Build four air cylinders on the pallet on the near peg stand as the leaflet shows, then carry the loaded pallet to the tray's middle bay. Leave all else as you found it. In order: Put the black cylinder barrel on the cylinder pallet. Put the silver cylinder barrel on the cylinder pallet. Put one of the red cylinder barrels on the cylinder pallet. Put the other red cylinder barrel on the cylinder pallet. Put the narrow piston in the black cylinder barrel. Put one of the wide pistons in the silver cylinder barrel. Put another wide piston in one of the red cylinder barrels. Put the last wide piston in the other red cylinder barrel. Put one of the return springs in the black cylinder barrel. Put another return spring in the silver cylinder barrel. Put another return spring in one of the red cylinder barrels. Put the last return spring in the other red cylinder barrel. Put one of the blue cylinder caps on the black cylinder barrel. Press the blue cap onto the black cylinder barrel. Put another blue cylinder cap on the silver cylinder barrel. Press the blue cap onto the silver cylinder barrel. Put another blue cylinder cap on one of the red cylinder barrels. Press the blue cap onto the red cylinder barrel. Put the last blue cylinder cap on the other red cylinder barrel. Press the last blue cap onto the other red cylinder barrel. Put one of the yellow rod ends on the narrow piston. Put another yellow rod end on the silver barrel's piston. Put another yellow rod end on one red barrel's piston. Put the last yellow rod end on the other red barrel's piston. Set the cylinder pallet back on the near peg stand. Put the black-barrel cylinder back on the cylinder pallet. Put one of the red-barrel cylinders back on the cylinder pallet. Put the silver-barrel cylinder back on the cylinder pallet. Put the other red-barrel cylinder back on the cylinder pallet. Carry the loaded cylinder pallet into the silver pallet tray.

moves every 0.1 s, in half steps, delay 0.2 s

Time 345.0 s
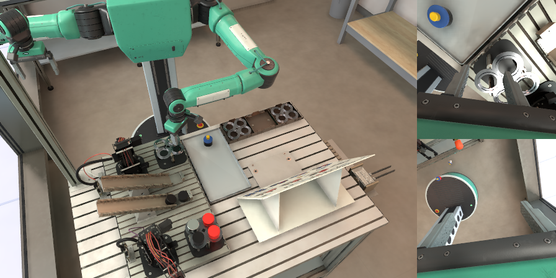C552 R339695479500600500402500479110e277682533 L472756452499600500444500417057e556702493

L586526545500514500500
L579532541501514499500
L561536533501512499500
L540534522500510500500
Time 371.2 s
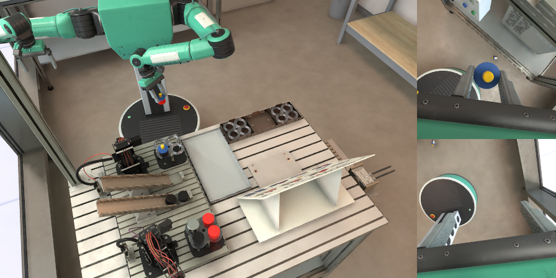C552 R313722522500600500402500479110e251709577 L441762516534591475441500419040e514688525

L526426420500490500500
L528432416500490500500e505452517
L528438413497490500500e497442517
L528444407497490500500e490460510
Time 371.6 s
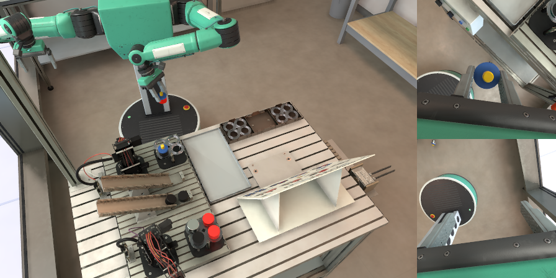C552 R313722523500600500402500479110e251709577 L446747501536591478446501416040e517682528

L530450406499490501500
L531460402500488500500
L533468400499488499500
L533480398499488499500
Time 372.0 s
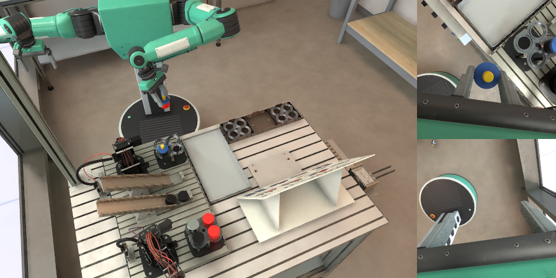C552 R313722523500600500402500479110e251709577 L453734478537591481454500411040e515674530

L533492398497486500500
L533510398497486500500
L531524405497486500500
L525540424499488499500
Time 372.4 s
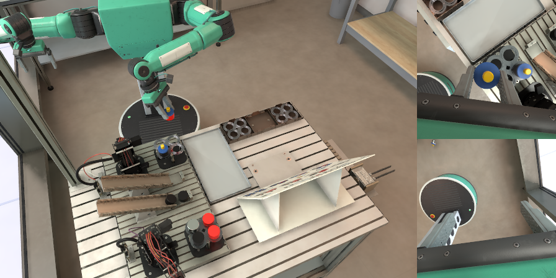C552 R313722522500600500402500479110e251709577 L460731456539591485463501407040e507677525

L517548448499490499500
L508544473499494499500
L503532492497496500500
L503516500
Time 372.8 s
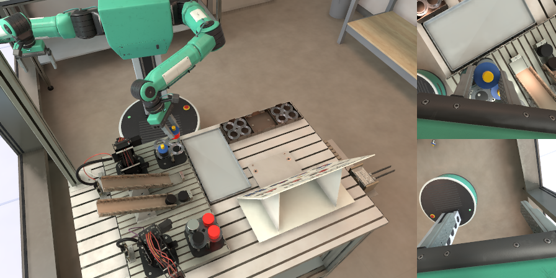C552 R313722522500600500402500479110e251709577 L464739440540591489472501404040e499684521

hold
hold
hold
hold
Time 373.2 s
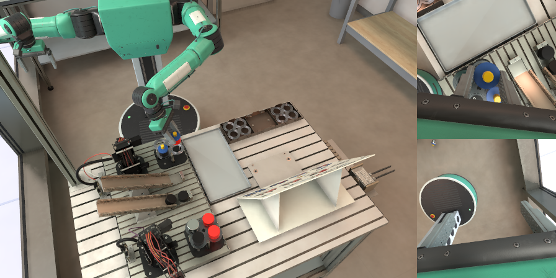C552 R313722522500600500402500479110e251709577 L465742440541591488473500404040e499686521

hold
L501498504
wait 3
L501516504
L501534504
L501544504
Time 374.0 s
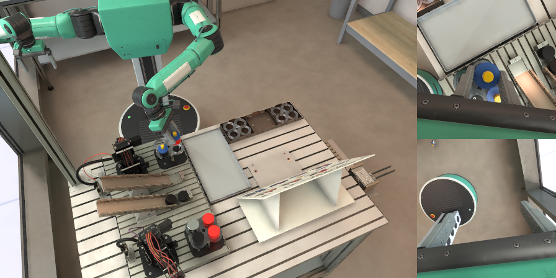C552 R313722523500600500402500479110e251709577 L464744440541591488473500404040e499686520

L501542504
L501532504
L501520504
hold
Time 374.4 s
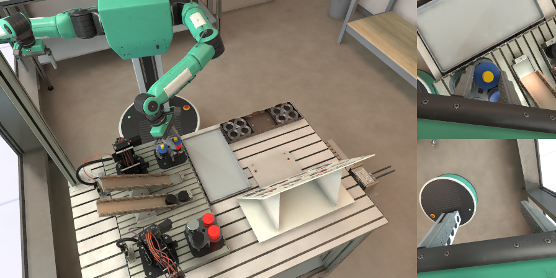C552 R313722522500600500402500479110e251709577 L464753440541591488473500404040e500691520

hold
L501498501
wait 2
L501502504
L501506504
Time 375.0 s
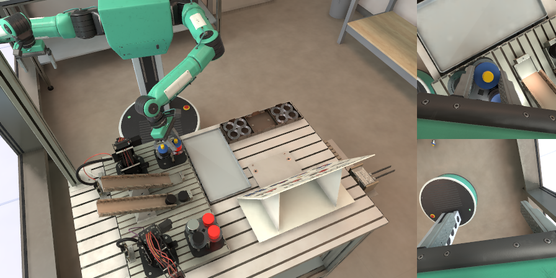C552 R313722522500600500402500479110e251709577 L464754440541591488473500404040e500691520

L501508501
L501506501
L500504503
L501504504
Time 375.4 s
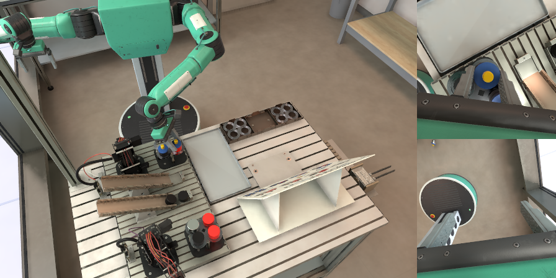C552 R313722522500600500402500479110e251709577 L464756440541591488473500404040e500692519

L503504503
L503504503
L501498501
L503498503
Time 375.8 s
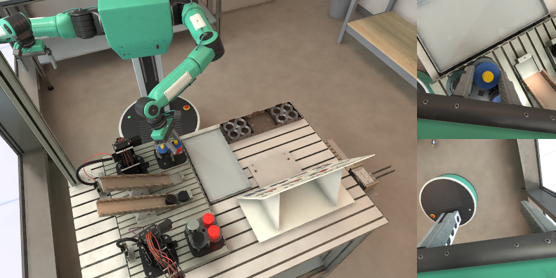C552 R313722523500600500402500479110e251709577 L464756440541591488473500404040e500692519

hold
hold
hold
hold
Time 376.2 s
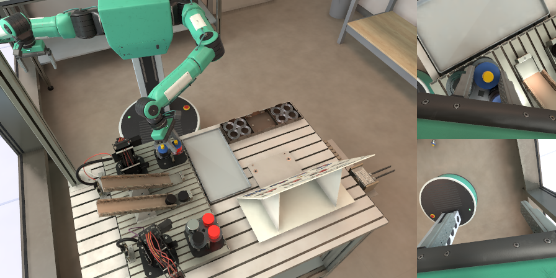C552 R313722522500600500402500479110e251709577 L464756440541591488473500404040e500692519

L500498503500500500510
L500498503500500500508
hold
L503498503
hold
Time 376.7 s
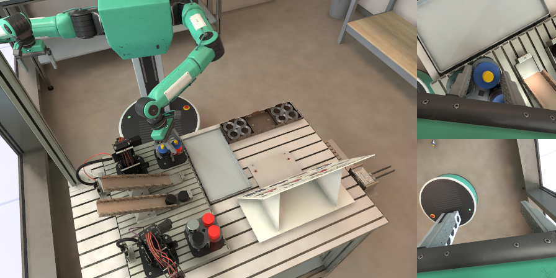C552 R313722522500600500402500479110e251709577 L464756440541591488473500404048e500692519

hold
hold
L501492501
L501482501
L500460503
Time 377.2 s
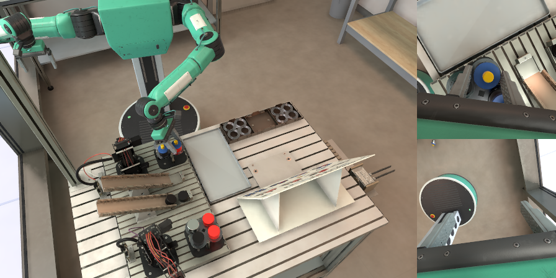C552 R313722522500600500402500479110e251709577 L464756440541591488473500404048e500692519

L501438504
L501420513500504500500
L496410528501508501503
L493416551503516503500
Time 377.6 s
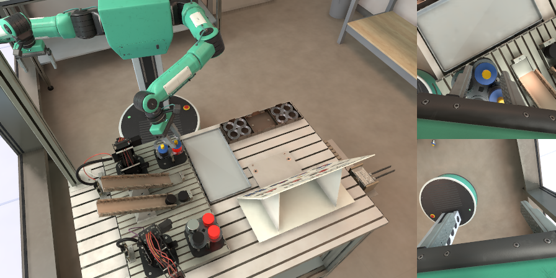C552 R313722522500600500402500479110e251709577 L464744441541591488472500404048e501686521

L488430572504526504504
L485452586504532504500
L482474589506534503500
L480494587507536504500
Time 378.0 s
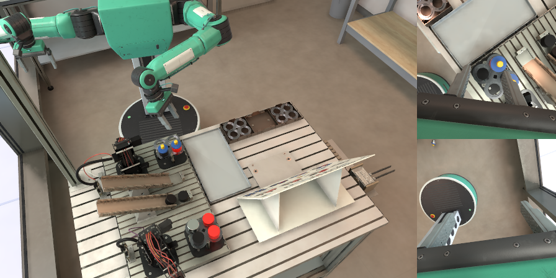C552 R313722523500600500402500479110e251709577 L461729455536592483455501411053e511676527

L482506583507536504503
L484518579506536503500
L482526574504536504500
L481534570505538506500
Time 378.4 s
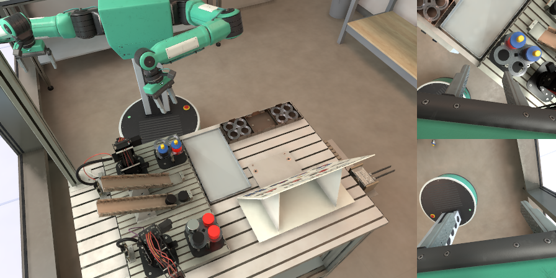C552 R313722522500600500402500479110e251709577 L457730472529593478433503426056e521675533

L483540566506538503503
L483546560506536503500
L481552556504536504500e524524508
L484558550503538503500
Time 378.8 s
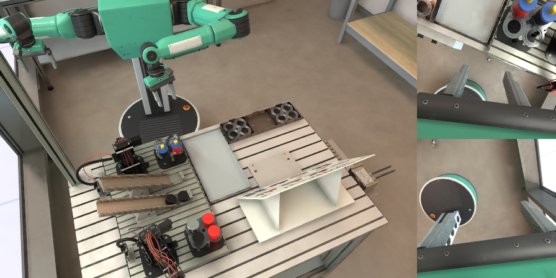C552 R313722523500600500402500479110e251709577 L453738486519595474415503447059e528680536

L484564548503538503503
L485570542503536503500
L485576536501536501500
L485584531499538501500
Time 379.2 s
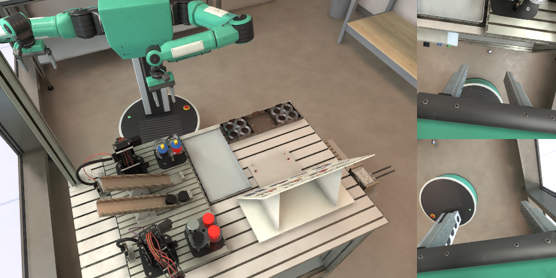C552 R313722523500600500402500479110e251709577 L449752496510595471404502473062e532687537

L485590525499538501503
L487598518499536501500e503554494
L488604511497534503500e497556494
L490606504494530503500
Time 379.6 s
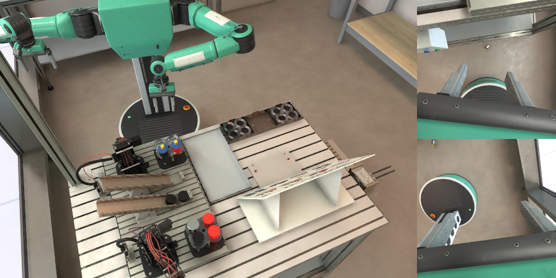C552 R313722523500600500402500479110e251709577 L445772501501595469400501501065e534698536

L490604498493528501500
L492604491491524503500
L495604486490520504500
L496604484490516504500
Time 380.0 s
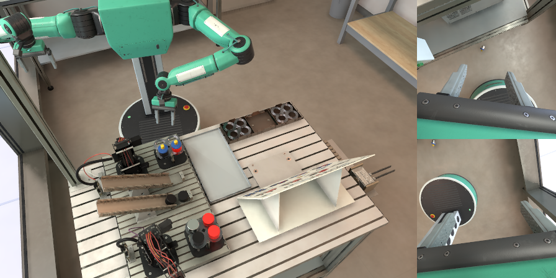C552 R313722522500600500402500479110e251709577 L443795500493594466402500522065e533712535

L498600480489514502500
L499590479489510502500
L499576482490506504500
L500556486490504504500
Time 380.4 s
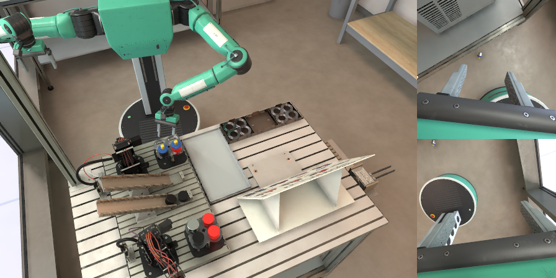C552 R313722522500600500402500479110e251709577 L442817496487591460405501532065e531727536

L502534490
L503516494496500501500
L501504499
hold
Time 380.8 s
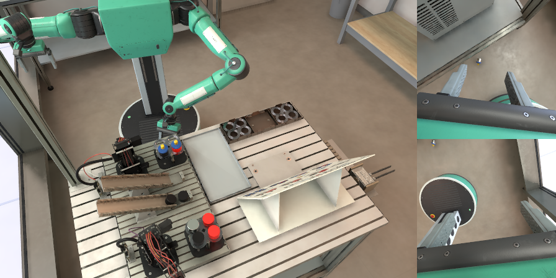C552 R313722523500600500402500479110e251709577 L442826493485589456406501534065e530733537

hold
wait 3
L501498499
hold
hold
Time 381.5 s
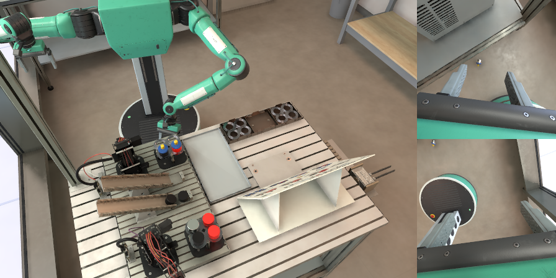C552 R313722522500600500402500479110e251709577 L442826493484588456406501534065e530734537

hold
B495500500
B483500500
B467500500
B454500500
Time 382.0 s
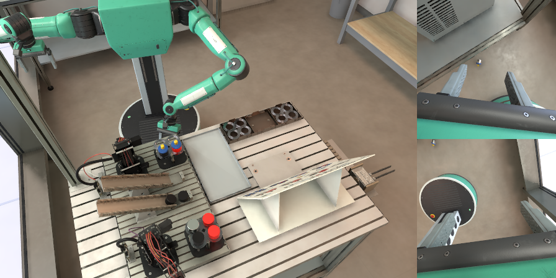C552 R313722523500600501402500479110e250709580 L441826494484588456406500534065e529734540

B447500500
B448500500
B455500500
B468500500
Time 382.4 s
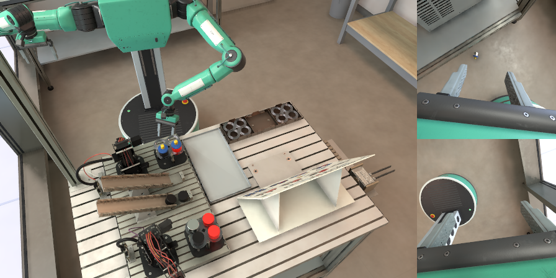C552 R309722544500600500402500479110e246709601 L437825514485588455406501534065e525734561

B484500500
hold
hold
hold
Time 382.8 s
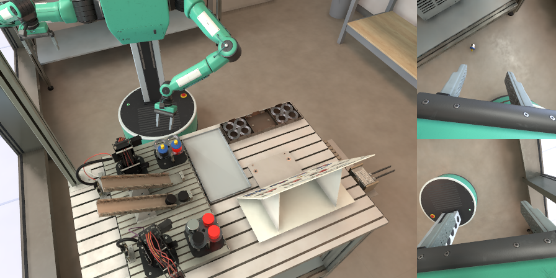C552 R306722555500600500402500479110e244709608 L435826525485588455406501534065e523734569

hold
R501496507
R501500501 L501502501
R503506500e500506497 L501508499e499508499
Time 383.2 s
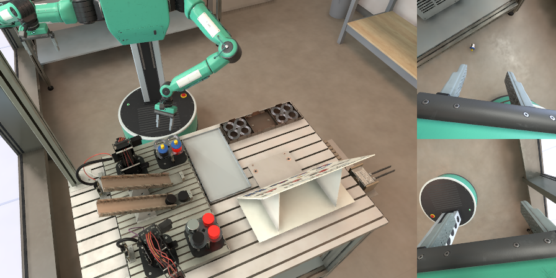C552 R306722555500600500402500479110e244709609 L435826525484588456406501534065e523734569

R501514501e500516497 L501514501e499516499
R501520504e500524497 L500520503e500522500
R501524504e500528497 L501524501e500528500
R501530501e500532497 L501532501e499534499
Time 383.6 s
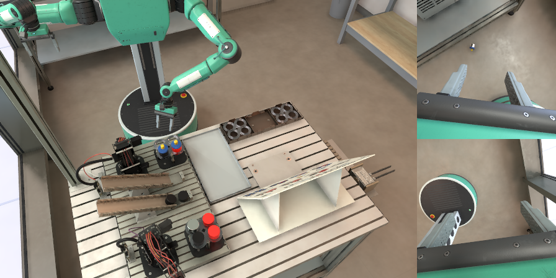C552 R307724554500600500402500479110e244710609 L435828525484588456406500534065e523735569

R501538501e502540496 L501538501e499540499
R501542501e500542497 L501542501e499544499
R503548503e500544500 L501548501e497548500
R503552503e500544503 L501552501e497550500
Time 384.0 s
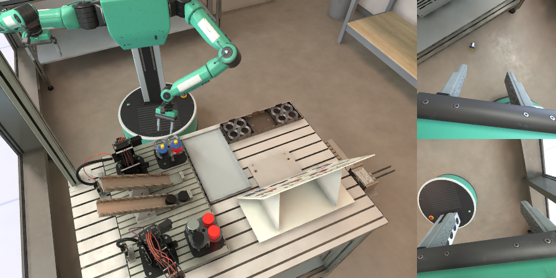C552 R307733554500600500402500479110e244720609 L435836525484588456406501534065e523745569

R501546501e499544501 L500548503e497548500
R500544503e500542500 L500544503e497546500
R501538501e500540497 L500538500e499540499
R503540503e500540497 L500540500e499542499
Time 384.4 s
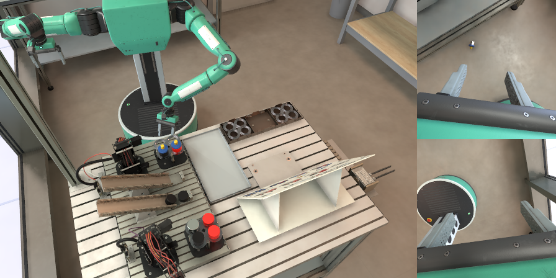C552 R307743554500600500402500479110e244730610 L435847525484588456406501534065e523755569

R501540501e500542497 L501542501e500544500
R500542503e500542497 L501542501e500546500
R500542503e500544497 L501542501e500544500
R503540503e500544497 L500540503e499542499
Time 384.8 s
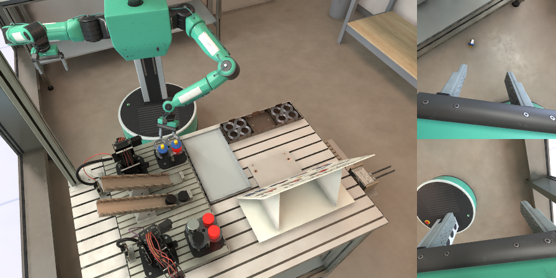C552 R307753554500600500402500479110e244739610 L435857525484588456406500534065e523765569

R503540503e500542497 L501540501e499542499
R501542501e500542497 L501544501e500546500
R501540501e500544497 L501542501e500546500
R501542501e500544497 L500542500e499544499
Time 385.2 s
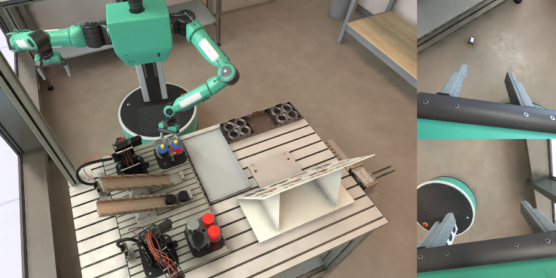C552 R307762554500600500402500479110e244749610 L435866525484588456406501534065e523774569

R500544503e500546497 L500544500e499546499
R500546503e500546500 L501546501e499548501
R501538501e500540497 L501538501e500542500
R503538503e500540497 L501540501e499540499
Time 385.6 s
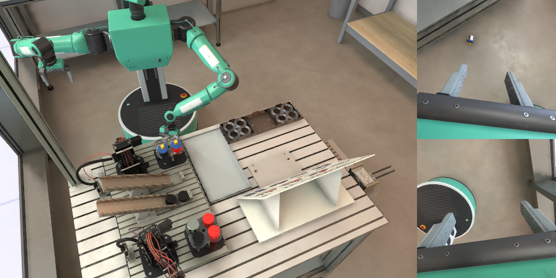C552 R306772554500600500402500479110e244759610 L435876525484588456406500534065e523784569

R503540503e500542497 L501540501e499542499
R501542501e500544497 L499542501e499544499
R501542501e500544497 L499542501e499546499
R501544501e500544497 L501546501e500546500
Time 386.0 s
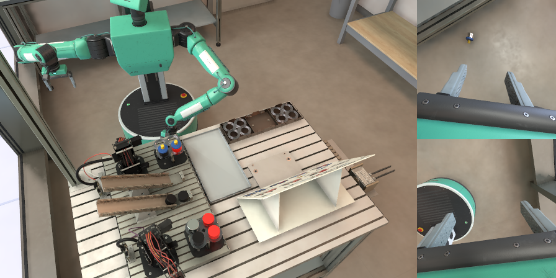C552 R307781554500600500402500479110e244768609 L435885525484588456406501534065e523793569

R501544501e500544497 L501544501e500546500
R501542501e500546497 L501542501e500546500
R500540503e500546497 L500542500e500544500
R500540503e501542499 L500542500e499542499
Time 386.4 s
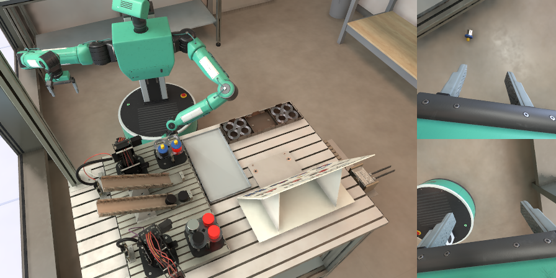C552 R307791554500600500402500479110e244777609 L435895525484588456406501534065e523803569

R501542501e500542500 L501544501e499544499
R501544501e500544497 L501544501e500546500
R501542501e500544497 L500542500e500546500
R501542501e500544497 L500542500e500546500
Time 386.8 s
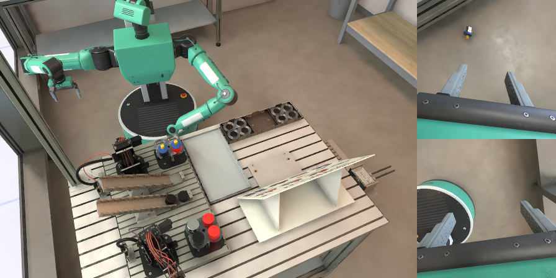C552 R307801554500600500402500479110e244787609 L435905525484588456406501534065e523813569

R501542501e500544497 L501542501e500546500
R501546501e500546500 L501546501e500546500
R501544501e500546497 L500544500e499544499
R500538503e500544497 L499540501e499544499
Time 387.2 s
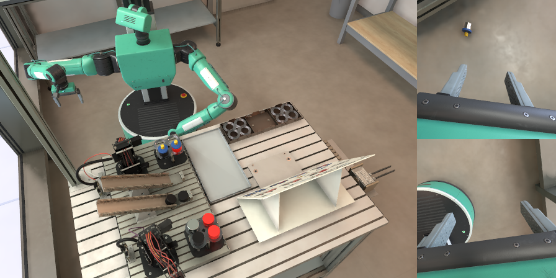C552 R307810554500600500402500479110e244797609 L435914525484588456406501534065e523823569

R500534503e502544493 L499534501e501540499
R501528501e500540492 L501528501e503534500
R501522501e500528494 L503522500e500526500
R501516501e501516499 L501516499e500518500
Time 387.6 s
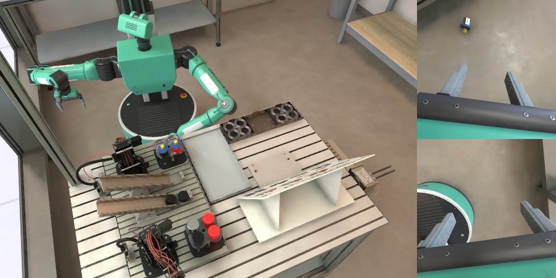C552 R307819554500600500402500479110e244806608 L435923525484588456406500534065e523831569

R501510501e500508500 L500510500
hold
hold
R501500501 L500502500
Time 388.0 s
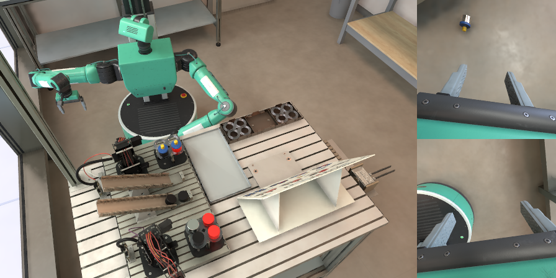C552 R307822554500600500402500479110e244809608 L435926525484588456406500534065e523833569

R501510501e500512500 L500510500e499512499
R500526503e500528500 L501526501e500528500
R500540503e500540500 L501540501e500542500
R501548501e500544503 L500550500e497550500
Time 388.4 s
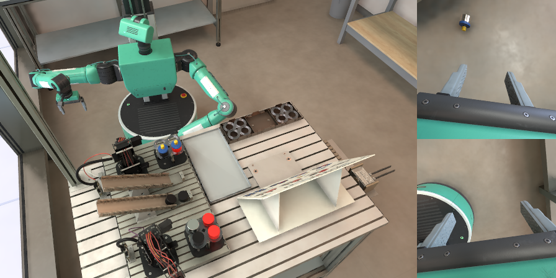C552 R307825554500600500402500479110e244811609 L435929525484588456406500534065e523836569

R501552501e500546503 L500552500e497552500
R501550501e499546501 L500550500e497550500
R501544501e500546500 L501546501e499546501
R501536501e500538497 L500538503e500540500
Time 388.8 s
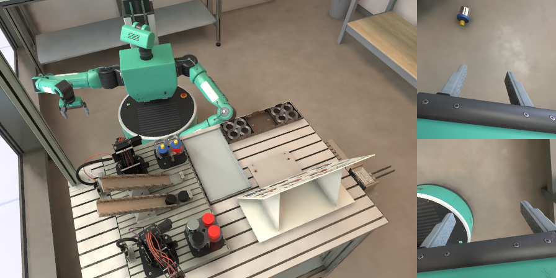C552 R307836554500600500402500479110e244821609 L435940525485588456406501534065e523847569

R501524501e500536492 L500524500e501532499
R501512501e502524490 L500510500
R500500500
hold
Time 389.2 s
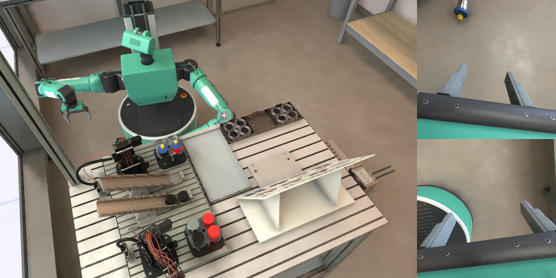C552 R307842554500600500402500479110e244829608 L435946525484588456406500534065e523854569

hold
hold
L503504492
L506508480499500501500
L511516465494500503500
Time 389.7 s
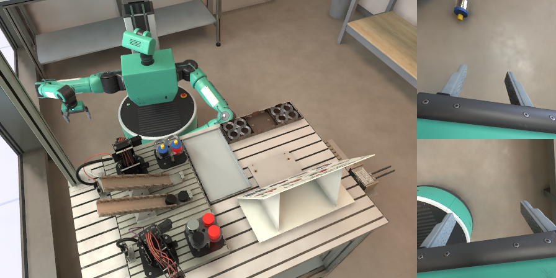C552 R307842554500600500402500479110e244829608 L435946525484588456406500534065e523854569

L517524448491502503500
L523534431490502504500
L525538419489502505500
L524542414489502505500
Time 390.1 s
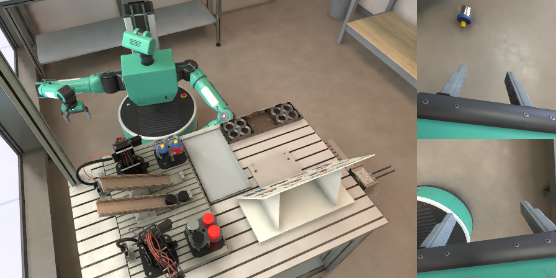C552 R307842554500600500402500479110e244829608 L438951515483586452406501535065e522856569

L522546413490502504500
L519548416490500504500
L514548421490500504500
L508546435493502504500
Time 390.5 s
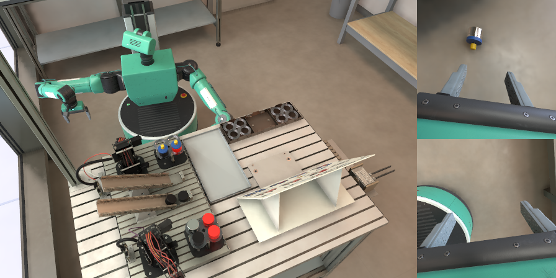C552 R307842554500600500402500479110e244829608 L443960497479582446407500536065e517862568

L501540449496502501500
L498526469497500500500
L496516484
L499508493
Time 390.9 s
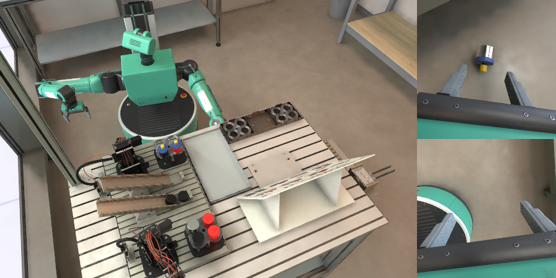C552 R307842554500600500402500479110e244829608 L445969485477579443407500537065e510867566

hold
hold
hold
L499504496
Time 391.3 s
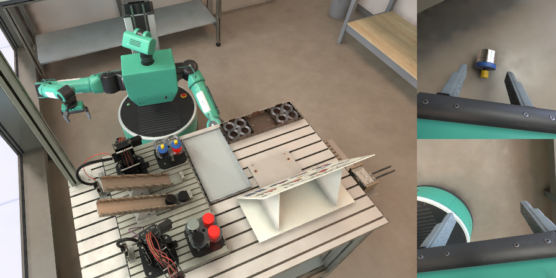C552 R307842554500600500402500479110e244829608 L444972482478579443407500536065e507869565

L496510490499500501497
L492522483
L491530476500500500497
L488532476
L491526479
